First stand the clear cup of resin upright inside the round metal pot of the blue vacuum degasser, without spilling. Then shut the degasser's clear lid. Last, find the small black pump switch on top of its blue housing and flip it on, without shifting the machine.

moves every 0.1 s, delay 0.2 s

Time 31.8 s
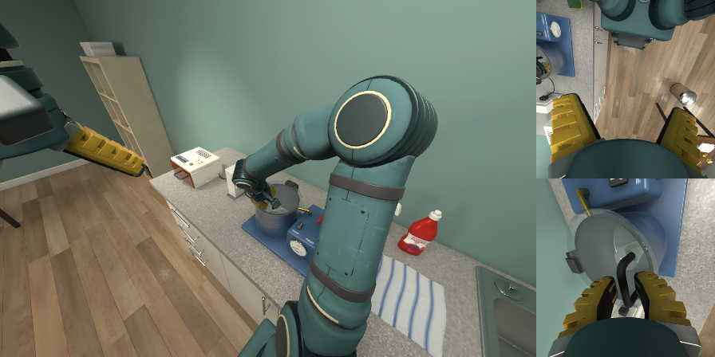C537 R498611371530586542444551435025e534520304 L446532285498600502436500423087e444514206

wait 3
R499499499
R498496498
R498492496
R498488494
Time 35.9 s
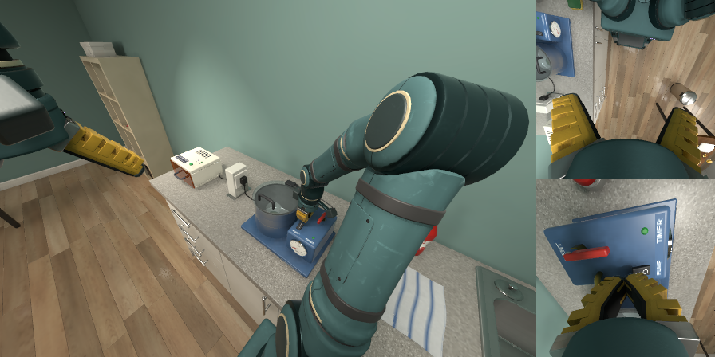C537 R534623361503599511435511425000e540518294 L446532285498600502436500423087e444514206

R500506500
R500506500
R500506501
R500506501
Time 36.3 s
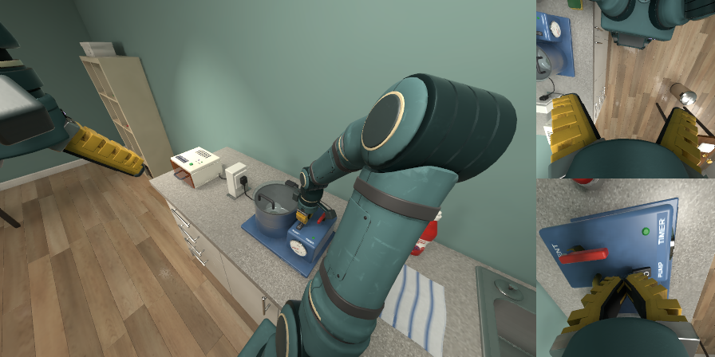C537 R534625361503599511435510425000e540518295 L446532285498600502436500423087e444514206

R500506501
R500506500
R500505500
R500505500
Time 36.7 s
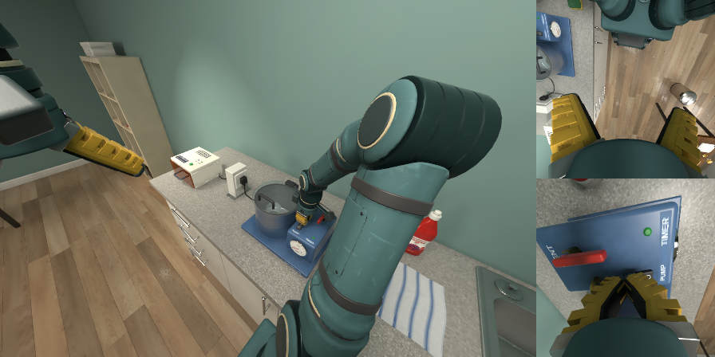C537 R534628362503599511435510425000e540519297 L446532285498600502436500423087e444514206

R500504500
R500503500
R500502500
R500502499
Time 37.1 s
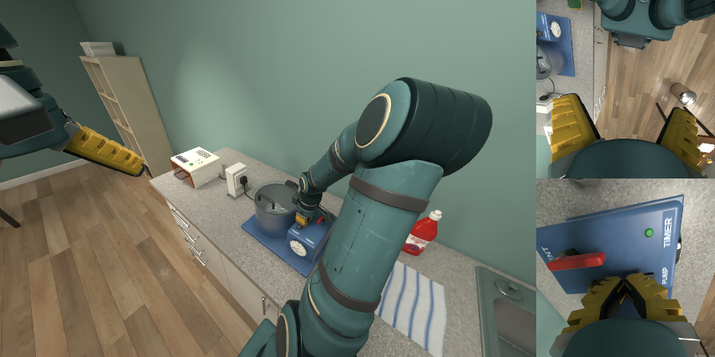C537 R534629362503599511435511425000e540520299 L446532285498600502436500423087e444514206

R500502499
hold
hold
hold
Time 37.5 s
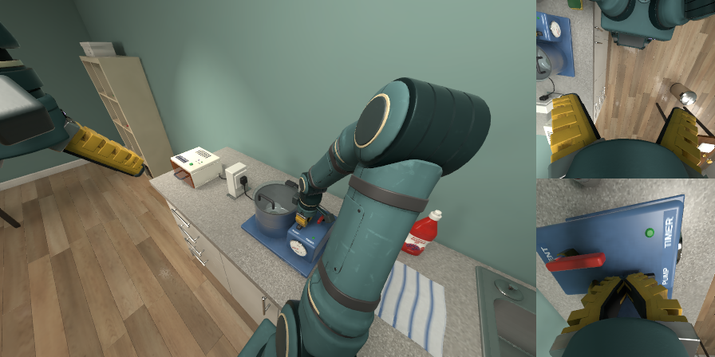C537 R535630362503599511435511425000e540520299 L446532285498600502436500423087e444514206

R500502499
R500503499
hold
R500503499
R500503499
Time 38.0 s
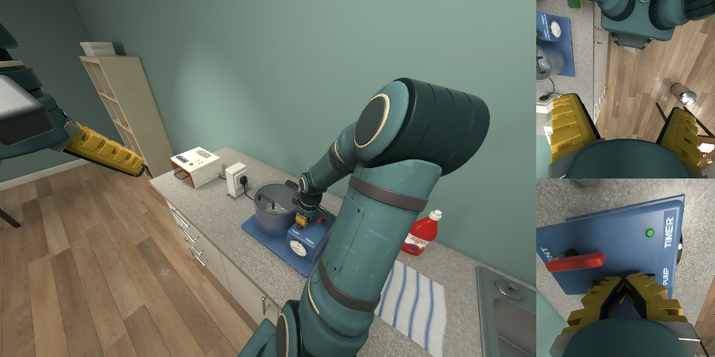C537 R535630362503599511435511425000e540520300 L446532285498600502436500423087e444514206

R500503499
R500503499
hold
hold
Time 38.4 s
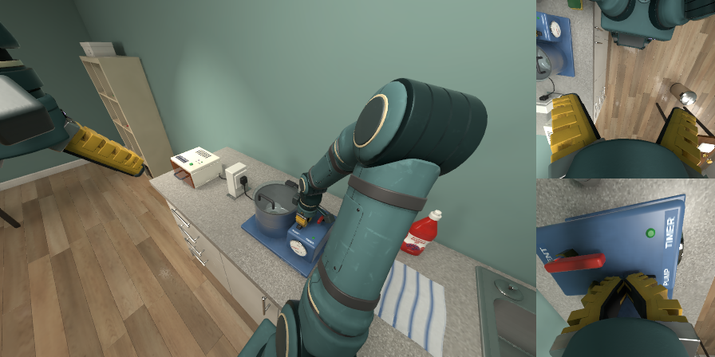C537 R535630362503599511435511425000e540520300 L446532285498600502436500423087e444514206

hold
hold
hold
hold
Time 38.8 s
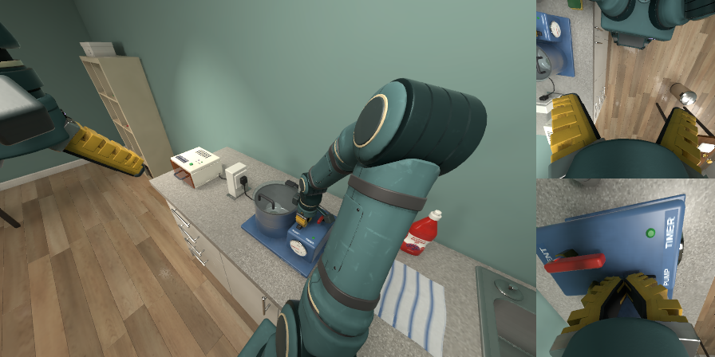C537 R535630362503599511435510425000e540520300 L446532285498600502436500423087e444514206

hold
hold
hold
hold
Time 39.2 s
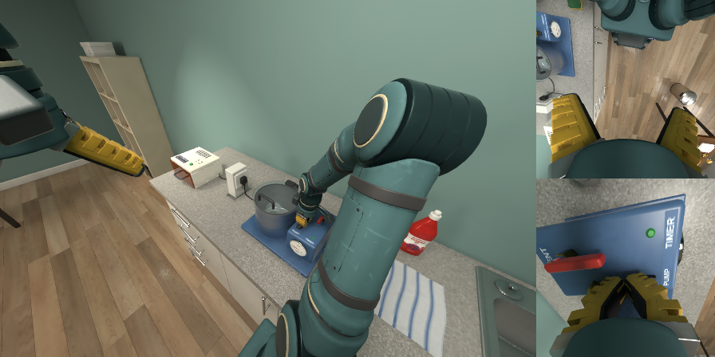C537 R535630362503599511435510425000e540520300 L446532285498600502436500423087e444514206

hold
hold
hold
R500500499
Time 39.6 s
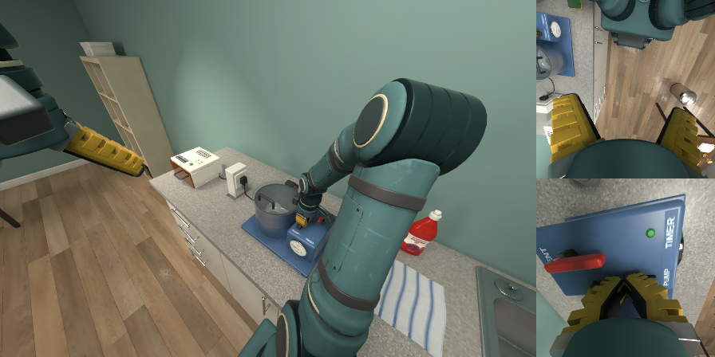C537 R535630362503599511435510425000e540520300 L446532285498600502436500423087e444514206

R500497499
R500490499
R499483500
R499478501
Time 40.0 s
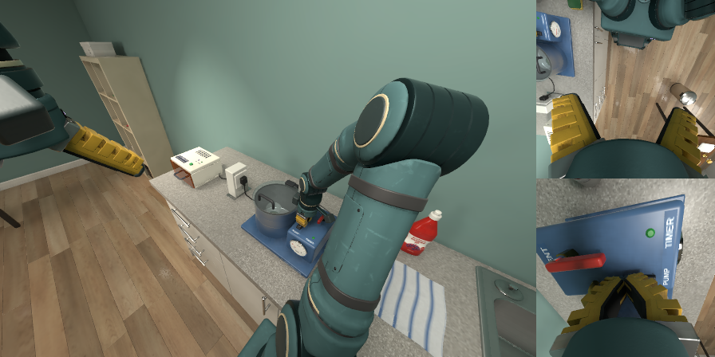C537 R535630362503599511435510425000e540520299 L446532285498600502436500423087e444514205

R499474501
R499471499
R499470498499500500540
R499469497499500500540
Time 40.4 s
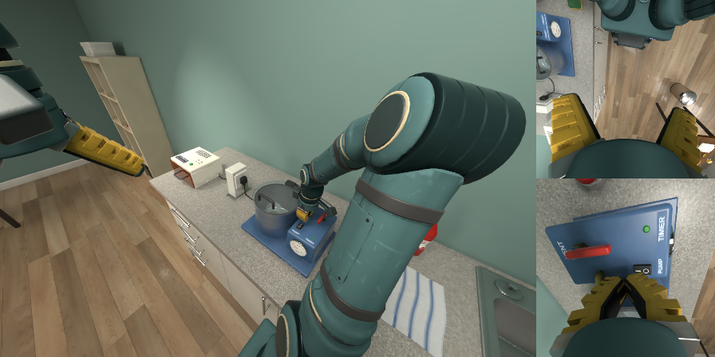C537 R534621362503599511435511425000e540518293 L446532285498600502436500423087e444514206

R498469498498500500540
R497468498498500500540
R496469498497500500540e498497488
R495469498496500500540e497498490
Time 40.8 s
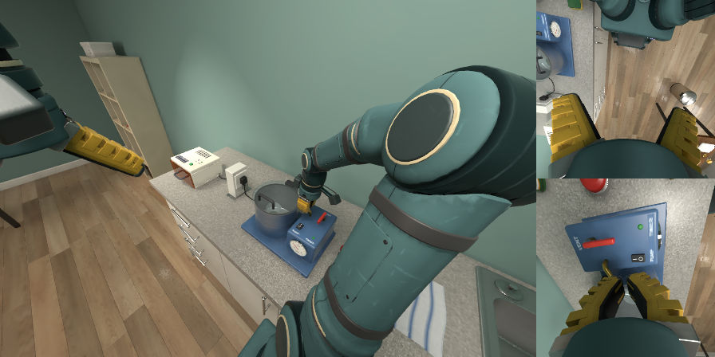C537 R534608361503599510435510425016e541516284 L446532285498600502436500423087e444514206

R494468497495500500530
R492470495496500500500
R491471494496500500500
R491474494
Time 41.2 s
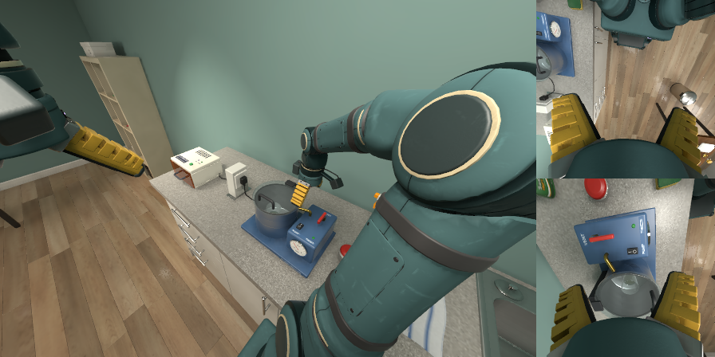C537 R532594360503600505435506424086e541515279 L446532284498600502436500423087e445514206

R491477495498500501500
R492481496498500501500
R493485496
R495490498
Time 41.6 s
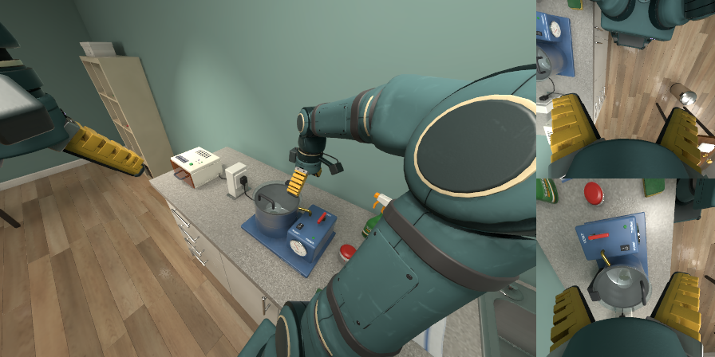C537 R528583357503600501435503424087e541515275 L446532285498600502436500423087e445514206

R496493499
hold
hold
hold
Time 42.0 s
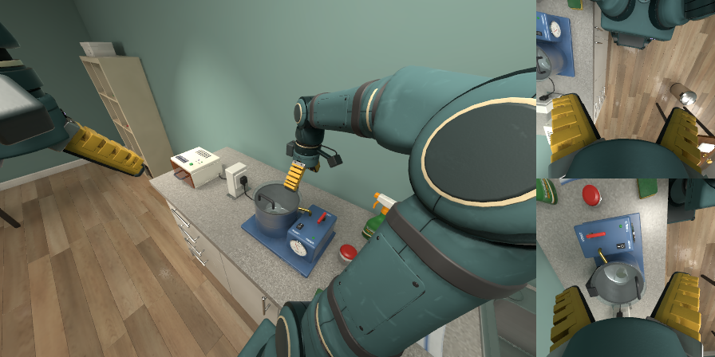C537 R526578356503600500435502424087e541515274 L446532285498600502436500423087e444514206

hold
hold
hold
hold
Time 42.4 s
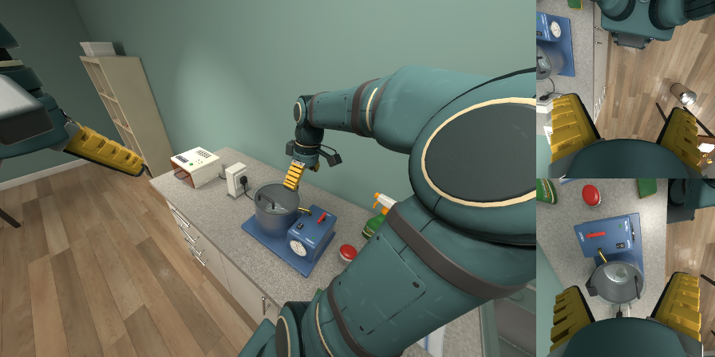C537 R526578356502600500435502424087e541515274 L446532285498600502436500423087e444514206

hold
hold
hold
hold
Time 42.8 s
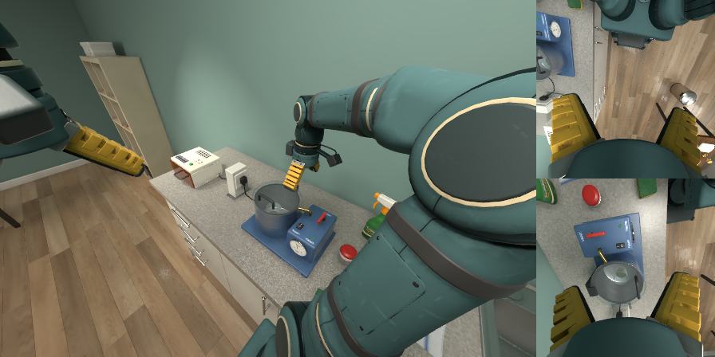C537 R526578356502600500435502424087e541515274 L446532285498600502436500423087e444514206

hold
hold
hold
hold
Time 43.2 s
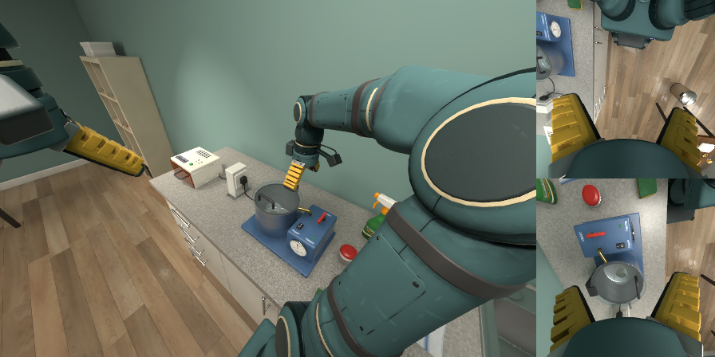C537 R526578356502600500435502424087e541515274 L446532285498600502436500423087e444514206

hold
hold
hold
hold
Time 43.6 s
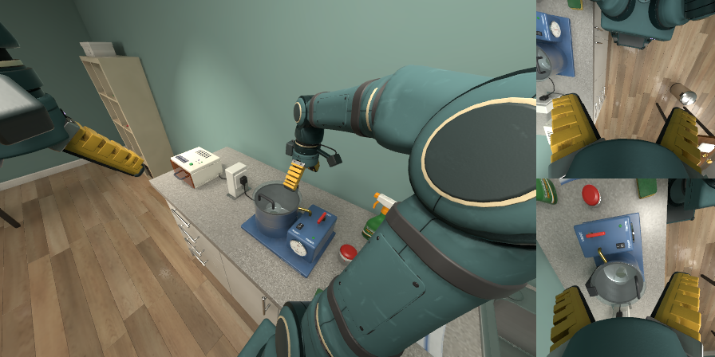C537 R526578356502600500435502424087e541515274 L446532285498600502436500423087e444514206

hold
hold
hold
hold
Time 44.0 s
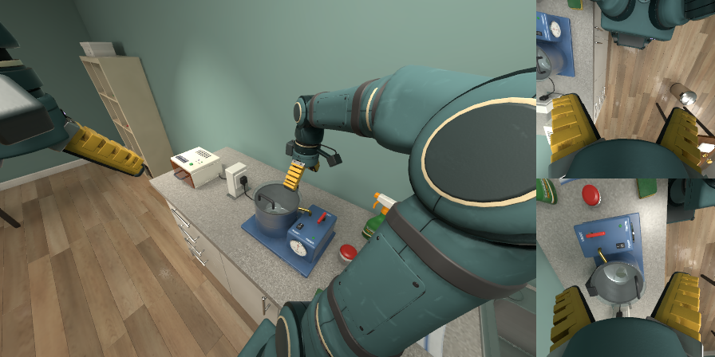C537 R526578356502600500435502424087e541515274 L446532285498600502436500423087e444514206

done
